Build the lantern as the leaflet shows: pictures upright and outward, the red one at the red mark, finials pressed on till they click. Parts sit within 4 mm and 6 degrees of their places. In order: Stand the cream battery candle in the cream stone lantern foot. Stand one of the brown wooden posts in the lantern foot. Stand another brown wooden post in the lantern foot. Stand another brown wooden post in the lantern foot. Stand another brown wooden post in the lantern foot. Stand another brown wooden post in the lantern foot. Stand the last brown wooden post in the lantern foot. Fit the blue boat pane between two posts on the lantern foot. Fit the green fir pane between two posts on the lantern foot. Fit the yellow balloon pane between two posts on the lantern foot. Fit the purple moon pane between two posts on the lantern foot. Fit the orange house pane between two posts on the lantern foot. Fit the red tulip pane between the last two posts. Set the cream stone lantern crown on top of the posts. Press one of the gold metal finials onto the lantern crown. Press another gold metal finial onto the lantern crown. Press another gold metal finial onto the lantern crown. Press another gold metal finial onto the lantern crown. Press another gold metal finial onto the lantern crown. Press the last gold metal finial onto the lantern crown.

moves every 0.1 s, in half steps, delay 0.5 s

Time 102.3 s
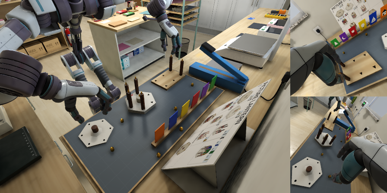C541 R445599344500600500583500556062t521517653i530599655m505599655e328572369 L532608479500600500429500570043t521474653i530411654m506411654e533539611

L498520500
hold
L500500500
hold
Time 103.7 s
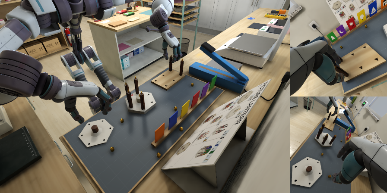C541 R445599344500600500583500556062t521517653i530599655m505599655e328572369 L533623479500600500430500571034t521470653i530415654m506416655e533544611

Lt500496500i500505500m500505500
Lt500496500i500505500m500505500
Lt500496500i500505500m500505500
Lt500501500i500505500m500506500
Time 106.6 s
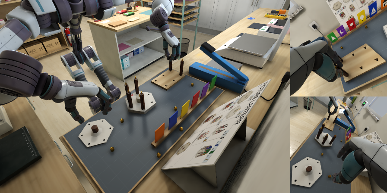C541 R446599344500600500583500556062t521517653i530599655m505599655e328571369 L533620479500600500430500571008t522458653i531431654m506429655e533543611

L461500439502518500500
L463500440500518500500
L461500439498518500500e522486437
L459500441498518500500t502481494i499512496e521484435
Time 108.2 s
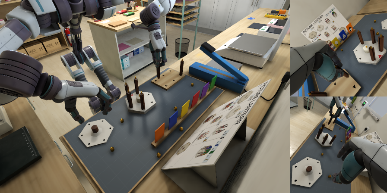C541 R445599344500600500583500556062t521517653i530599655m505599655e328571369 L508610440500600500463501593008t523458653i530430654m505430655e545533568

L473508452498512500500t500479492i499514494m501509495e498504449
L482526468498510500500t500478492i499515494m501510495e499514463
L488538488t501475491i499516493m501511495e500520480
L497522493t500478492i499514494m501510495
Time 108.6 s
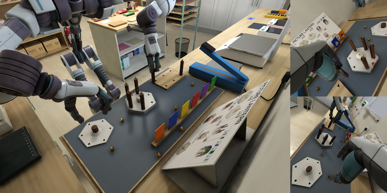C541 R445599344500600500583500556062t521517653i530599655m505599655e328572369 L500610428500600499475501597008t523458653i530430654m505430655e545532553

L500514500t500480493i499513495m501509496
Lt499483494i499511496m501508496
hold
hold
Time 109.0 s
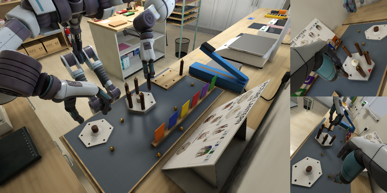C541 R445600344500600500583500556062t521517653i530599655m505599655e328572369 L494614419500600499483501599008t523458653i530430654m505430654e545534545

hold
L498502500500506502500
L498504498499510504500
L499506496499512504500
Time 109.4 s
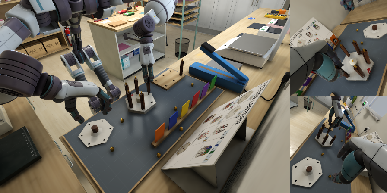C541 R446599344500600500583500557062t521517653i530599655m505599655e327570369 L494616419500600498483502599008t522458653i530430654m505430654e545535545

L501504496500512502500
L500504498500508502500
hold
L500500500
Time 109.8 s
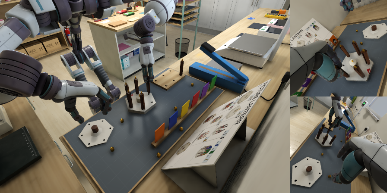C541 R445599344500600500583500556062t521517653i530599655m505599655e327570369 L494617419500600498486502599008t522458653i530430654m505430654e545535545

hold
hold
hold
L502502500500496500500
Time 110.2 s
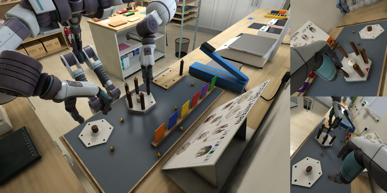C541 R445599344500600500583500556062t521517653i530599655m505599655e327570369 L494617418498600498493502600008t522458653i530430654m505430654e545535545

L502502500500494500500
L502504500t498483495
L500504500
hold
L498504500
L500504500
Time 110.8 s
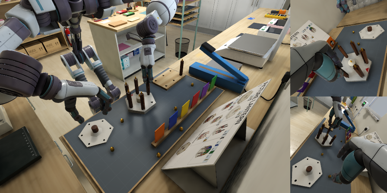C541 R445599344500600500583500556062t521517653i530599655m505599655e327570369 L494618418498600498491502600008t522458653i530430654m505430654e545536545

L500506500
L500506500
L500508500
L500506500
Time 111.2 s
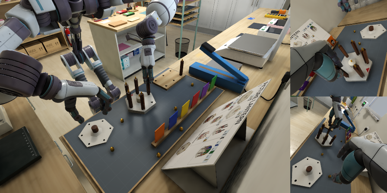C541 R445599344500600500583500556062t521517653i530599655m505599655e327570369 L494618418498600498490502599008t522459653i530430654m505430654e545536545

L500506500
L498506500
L498508500
L500508500
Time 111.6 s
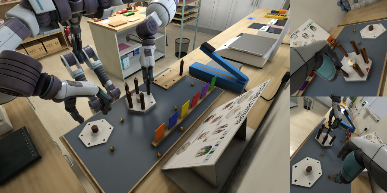C541 R445599344500600500583500556062t521517653i530599655m505599655e327570369 L494619418498600498490502599008t522459653i530430654m505430654e545537545

L500508500
L500508500
L500508500
L500500500t499480493i500512495m501509495
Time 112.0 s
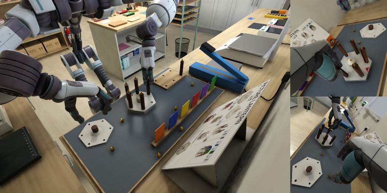C541 R445599344500600500583500556062t521517653i530599655m505599655e327570369 L494620418498600498490502599008t522459653i530430654m505430654e545538545

Lt499478492i500513495m501510495
Li499513495
hold
Lt499479493
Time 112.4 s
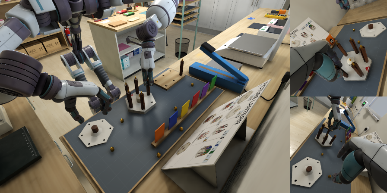C541 R445599344500600500583500556062t521517653i530599655m505599655e327570369 L494622418498600498490502599008t522459653i530430654m505430654e545539545

hold
Lt499481494i500511496m501510496
Lt500491497i500505498m501504498
Lt500500499i499500500m500500499
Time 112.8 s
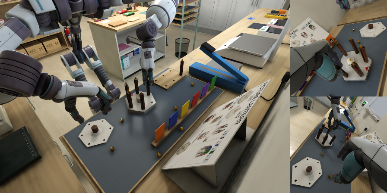C541 R445599344500600500583500556062t521517653i530599655m505599655e327570369 L494622418498600498490502599008t521458653i530431654m505430654e545539545

Lt500501500i499499500m500499500
hold
Lt501500500i500499500m500499500
Lt500501500i500498500m500498500
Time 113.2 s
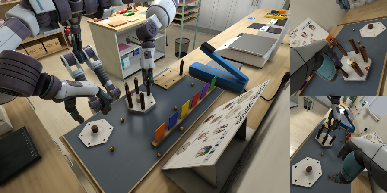C541 R445599344500600500583500556062t521517653i530599655m505599655e327570369 L494622418498600498490502599008t521458653i530431654m505429655e545539545

Lt500505500i500492500m500494500
Lt500510500i500487500m501488499
Lt500511500i500487500m501488499
Lt500509500i500489500m501490500
Lt500504500i500494500
Lt500501500
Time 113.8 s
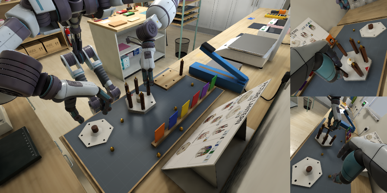C541 R445599344500600500583500556062t521517653i530599655m505599655e327570369 L494622418498600498490502599014t521462653i529428654m505426655e545539545

hold
hold
hold
L500488500
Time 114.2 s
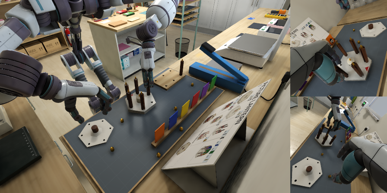C541 R445599344500600500583500556062t521517653i530599655m505599655e327570369 L494622418498600498490502599041t521473653i529412654m506412654e545539545

L500474500
L500454498
L502440500
L507434503500498500500e497456514
L514440511502496500500e498460520
L528458522502490500500e500474533
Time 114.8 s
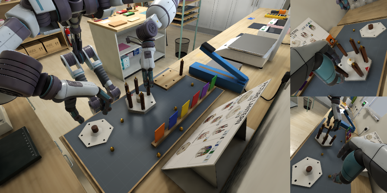C541 R446599344500600500583500556062t521517653i530599655m505599655e327570369 L494621418498600498490502599042t521473653i530411654m506411654e545538545

L542480535502486500500e501494545
L555490543500482500500e501500557
L558498548500480500500e500504561
L559500550500478498500e500506563
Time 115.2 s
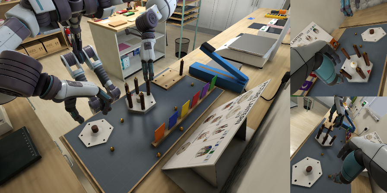C541 R445599344500600500583500556062t521517653i530599655m505599655e327570369 L495608419498600498489502599042t521473653i530411654m506411654e545530548

L559500552502478498500e498504563
L557506552502478498500e497508558
L560500548502480498500e495502558
L559504550502480500500e493504556
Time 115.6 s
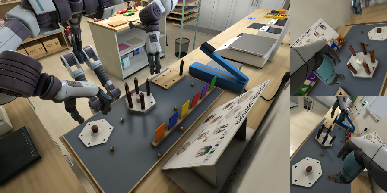C541 R446599344500600500582500557062t521517653i530599655m505599655e328571369 L505605427498600498477502597042t521473653i530411654m506411654e545530559

L559502552502478500500
L557502552502478500500
L556500550502480498500
L556500550502480498500e489504547
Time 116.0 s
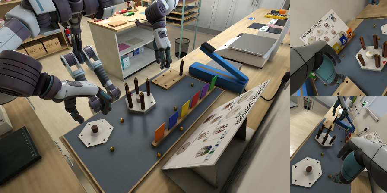C541 R445599344500600500583500556062t521517653i530599655m505599655e327571369 L517605437499600498463501593042t521473653i530411654m506411654e544531571

L557500550500478498500e488502549
L559500550500478498500e486502548
L559506550502478498500
L558504546502480498500
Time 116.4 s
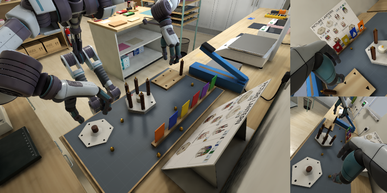C541 R445599344500600500583500556062t521517653i530599655m505599655e328571369 L527605446498600499451500587042t521473653i530411654m506411654e543533580

L551516543502482500500
L535532531500488500500
L519548518500492500500
L507566507e503514496
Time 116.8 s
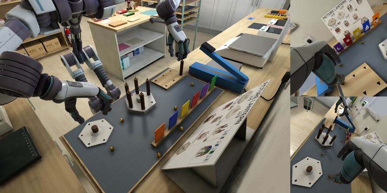C541 R445599344500600500583500557062t521517653i530599655m505599655e328571369 L539606456499600499439500579042t521473653i530411654m506411654e541534590

L502568500e505512487
L498556498
L498536498
L498518500
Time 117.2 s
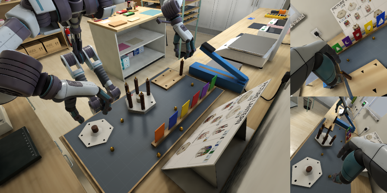C541 R445599344500600500583500556062t521517653i530599655m505599655e327571369 L548610464499600499431500572042t521473653i530411654m506411654e539537598

hold
hold
hold
hold
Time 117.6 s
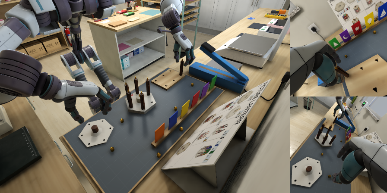C541 R445599344500600500583500556062t521517653i530599655m505599655e327570369 L548623464499600500430499571042t521473653i530411654m506411654e539540596

Lt500497500i500503500m500503500
Lt500495500i500504500m500505500
Li500504500
Lt500496500i500504500m500505500
Lt500497500i500504500m500505500
Lt500497500i500504500m500505500
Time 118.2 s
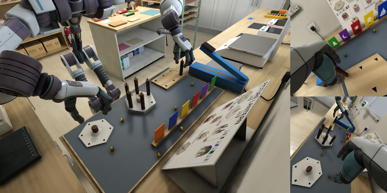C541 R445599344500600500583500556062t521517653i530599655m505599655e327570369 L548623464499600500430500571041t521473653i529411654m506412654e539540596

Lt500497500i500504500m500505500
Lt500497500i500504500m500505500
Lt500496500i500504500m500505500
Lt500496500i500504500m500505500
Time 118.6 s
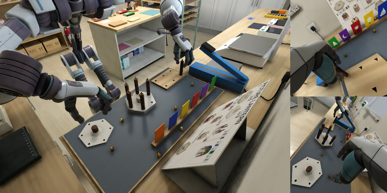C541 R445599344500600500583500556062t521517653i530599655m505599655e327570369 L548623464499600500430500571031t521468653i529416654m506417654e539540596

Lt500496500i500504500m500505500
Lt500496500i500504500m500505500
Lt500501500i500504500m500500499
Li500504500m500499499
